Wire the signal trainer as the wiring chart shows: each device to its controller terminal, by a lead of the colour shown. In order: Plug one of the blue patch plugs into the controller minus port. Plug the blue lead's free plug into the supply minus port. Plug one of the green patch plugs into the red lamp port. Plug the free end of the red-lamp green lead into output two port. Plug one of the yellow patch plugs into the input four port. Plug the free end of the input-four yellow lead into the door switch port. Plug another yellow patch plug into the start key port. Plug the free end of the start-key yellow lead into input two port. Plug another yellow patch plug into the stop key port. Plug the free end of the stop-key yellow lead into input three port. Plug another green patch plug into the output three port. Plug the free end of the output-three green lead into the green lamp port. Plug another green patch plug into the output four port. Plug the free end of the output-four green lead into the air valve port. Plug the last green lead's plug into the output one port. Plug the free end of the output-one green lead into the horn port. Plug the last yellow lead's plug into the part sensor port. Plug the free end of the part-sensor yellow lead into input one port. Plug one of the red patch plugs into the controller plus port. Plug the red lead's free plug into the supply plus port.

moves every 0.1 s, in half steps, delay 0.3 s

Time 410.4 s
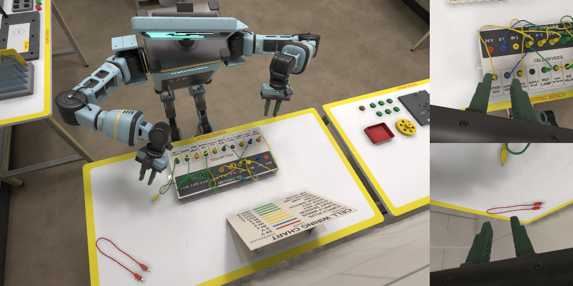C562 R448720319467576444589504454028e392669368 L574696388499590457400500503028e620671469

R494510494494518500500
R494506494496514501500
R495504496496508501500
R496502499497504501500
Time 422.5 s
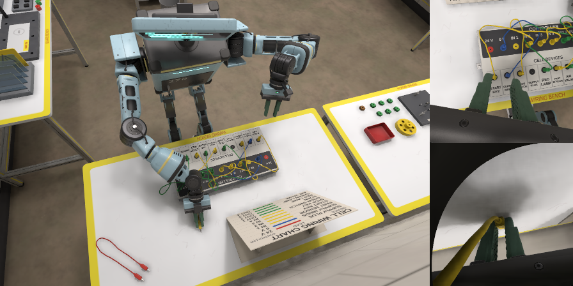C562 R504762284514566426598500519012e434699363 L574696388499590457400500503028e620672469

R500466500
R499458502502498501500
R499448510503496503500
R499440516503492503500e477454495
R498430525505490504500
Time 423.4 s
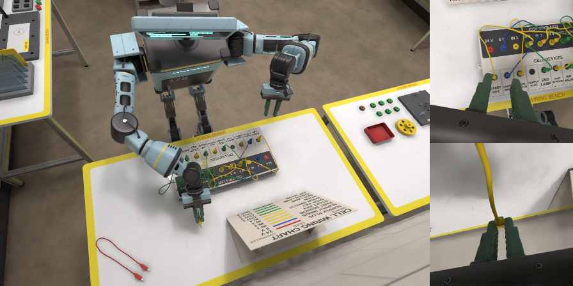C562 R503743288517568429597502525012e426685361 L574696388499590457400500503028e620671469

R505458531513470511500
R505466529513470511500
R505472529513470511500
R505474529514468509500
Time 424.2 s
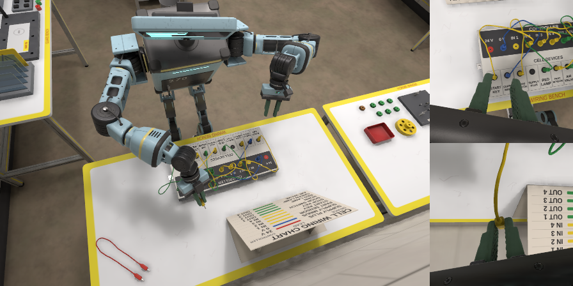C562 R505723302533583455576505565012e418674362 L574696388499590457400500503028e620671469

R507476525509468511500
R505482525508470513500
R505484523506470514500
R506488521504468514500
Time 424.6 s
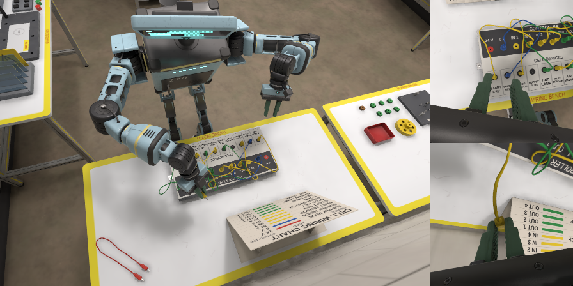C562 R506719308535588468561505579012e419672362 L574696388499590457400500503028e620672469

R507490519502468513500
R505490516500468513500
R505492516500468515500
R506492514498468514500
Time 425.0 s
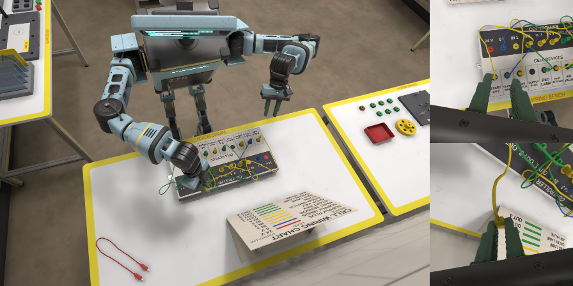C562 R507715313531593481540506591012e424671363 L574696388499590457400500503028e620672469

R508494513498470514500
R506494513498470514500
R506494513495468515500
R507496511495468515500
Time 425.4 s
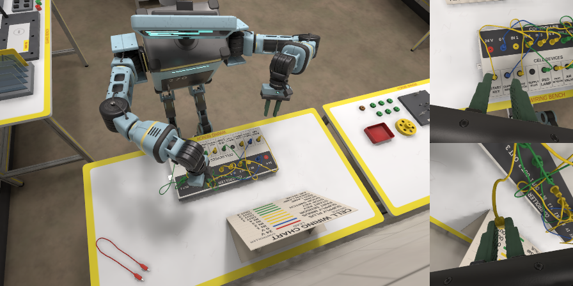C562 R508713316526596487516509598012e429669363 L574696388499590457400500503028e620672469

R507498511496470513500
R508498509496470513500
R508496509496468513500
R507496511496468513500
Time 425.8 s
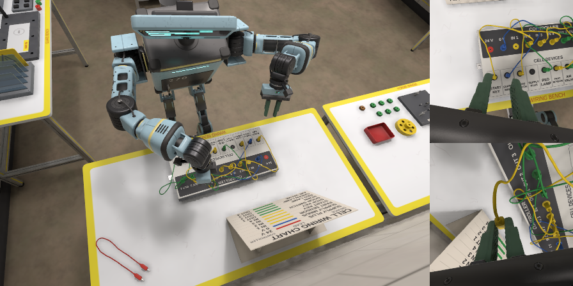C562 R510712319518598490491512599012e435668364 L574696388499590457400500503028e620672469

R506498508496472513500
R504498506497482510500
hold
hold
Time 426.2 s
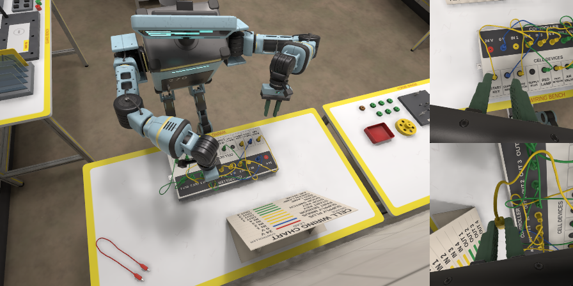C562 R512711321509599490464513592012e442667366 L574696388499590457400500503028e620672469

hold
hold
hold
hold
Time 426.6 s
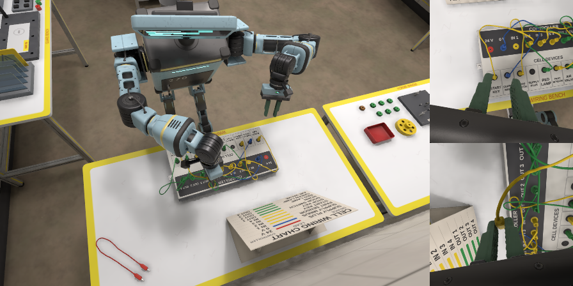C562 R512711322507599489459513590012e443666367 L574696388499590457400500503028e620672469

R503500505498486506500
R506498508496474511500
R510496509494470513500
R510496509494468513500
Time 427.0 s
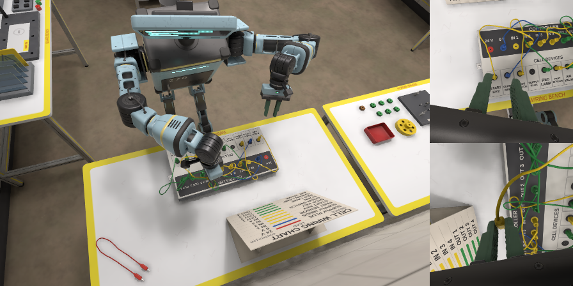C562 R512711322507599489459513590012e443666367 L574696388499590457400500503028e620672469

R507498511494468513500
R507498511494468513500
R512498510494468513500
R513498511494468513500
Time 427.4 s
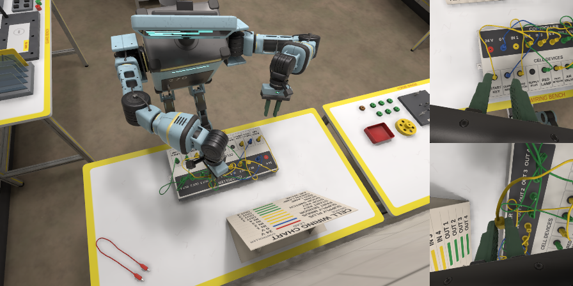C562 R514711324501599487439511579012e447665368 L574696388499590457400500503028e620672469

R515498511493468510500
R517500514491468510500
R517500514491468508500
R519500514491468508500
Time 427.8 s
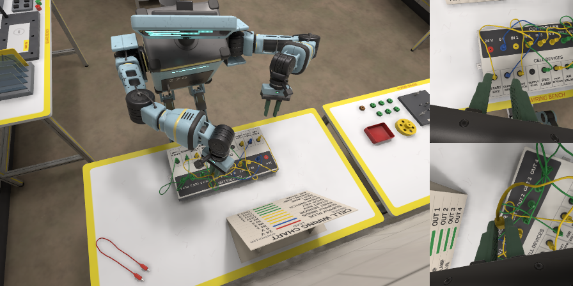C562 R516710326495598482421508561012e450664370 L574696388499590457400500503028e620672469

R521502513490468505500
R524504516488468505500
R526504517489468503500
R530504518489468501500
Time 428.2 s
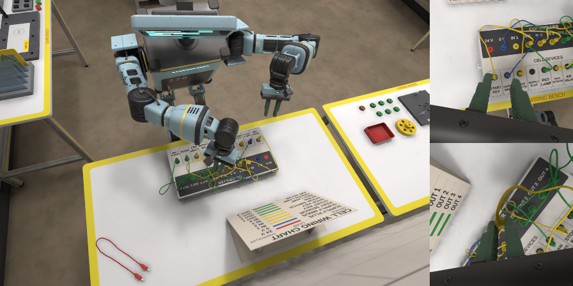C562 R520710329494596474408505539012e451663371 L574696388499590457400500503028e620672469

R531506521488468498500
R533508523486468498500
R533508521486468498500
R533508521486468498500
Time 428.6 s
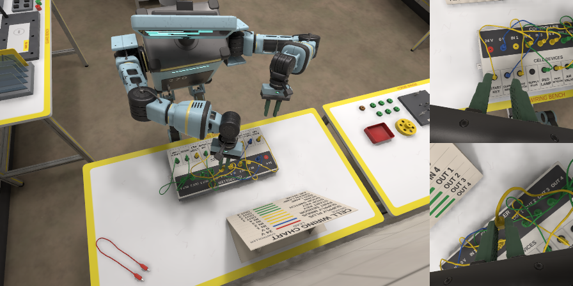C562 R526711332500593464401506515012e451663371 L574696388499590457400500503028e620672469

R531508521488468498500
R531508522488468498500
R533508523486468498500
R534510524486470498500
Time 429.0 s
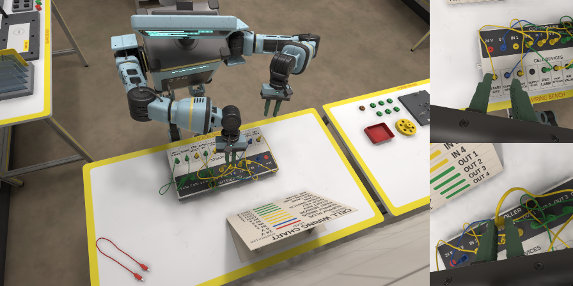C562 R533713337511589456401507490012e451663371 L574696388499590457400500503028e620672469

R536512526488468498500
R540514527488468498500
R544518533487468496500
R549524537487468496500
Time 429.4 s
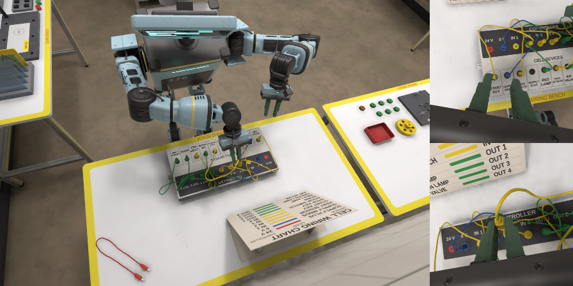C562 R540715342523584451406506466012e451663370 L574696388499590457400500503028e620672469

R550530539488470498500
R545534537490476499500
R538540531492482498500
R529542522496488499500
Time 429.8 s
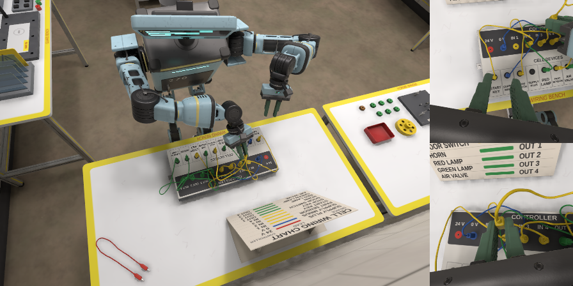C562 R550719349537579450417503444012e453666371 L574696388499590457400500503028e620672469

R519538512498496499500
R512530508e517510507
R506522506500500500500
R503514503
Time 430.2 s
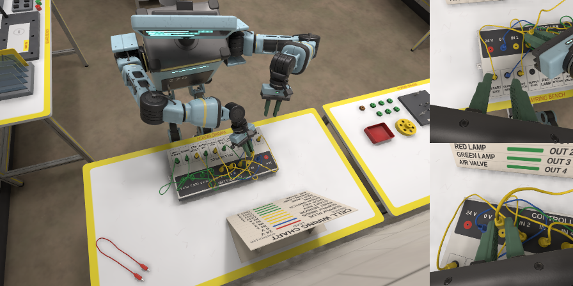C562 R558727356544576452426500433012e459671373 L574696388499590457400500503028e620672469

hold
hold
hold
R500506500
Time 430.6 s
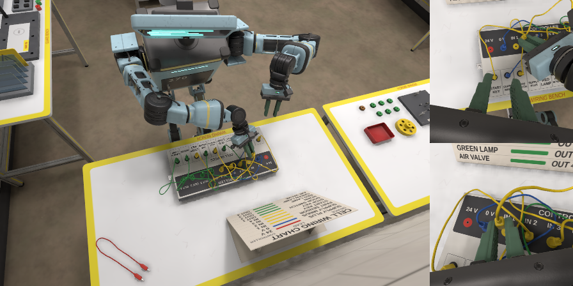C562 R560732357544575452426500433012e462673374 L574696388499590457400500503028e620671469

R502514501
R502522501
R499526502
R499528502
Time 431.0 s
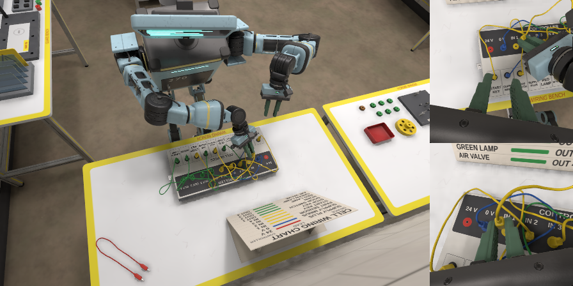C562 R560734357544575452426500433012e462674374 L574696388499590457400500503028e620671469

R502526501
R502522501
R499520502
R500514500
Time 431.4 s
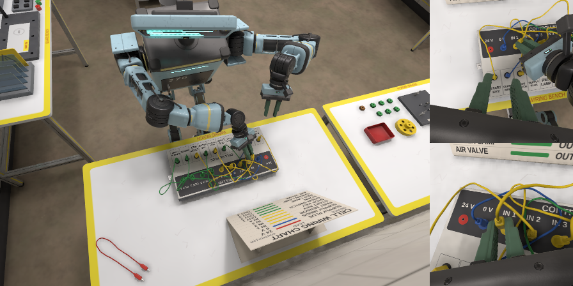C562 R560739357544575452426500433012e462676374 L574696388499590457400500503028e620671469

R500508500
R500504500
hold
hold
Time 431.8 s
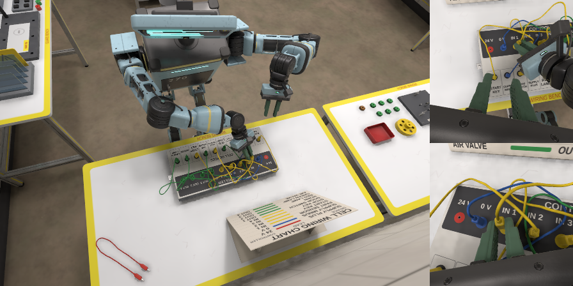C562 R561743357544575452426500433012e463679374 L574696388499590457400500503028e620671469

hold
R498502499
R496506499
R498508499
R501508498
R500506500
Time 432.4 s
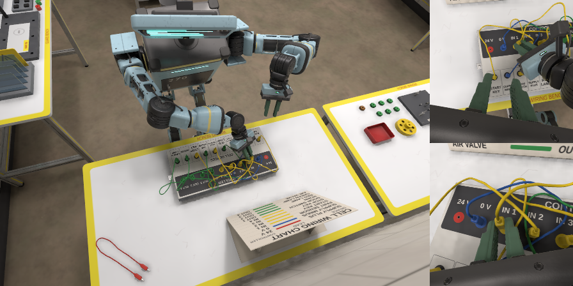C562 R560743357544575452426500433012e463679374 L574696388499590457400500503028e620671469

R500506500
R500506500
R500506500
R500504500
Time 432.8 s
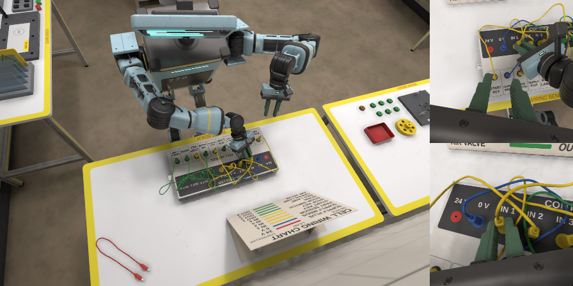C562 R560745357544575452426500433012e463680374 L574696388499590457400500503028e620671469

R500506500
hold
hold
hold
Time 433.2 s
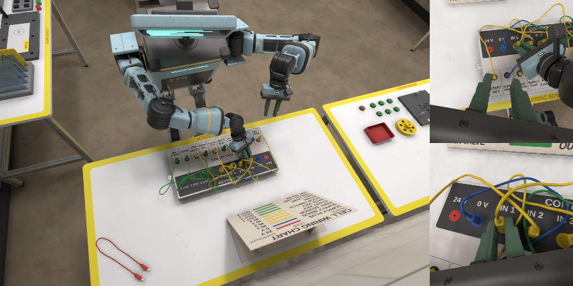C562 R560746357544575451426500433012e463680374 L574696388499590457400500503028e620671469

R500506500
R500512500
R500516500
R500516500
R500518500
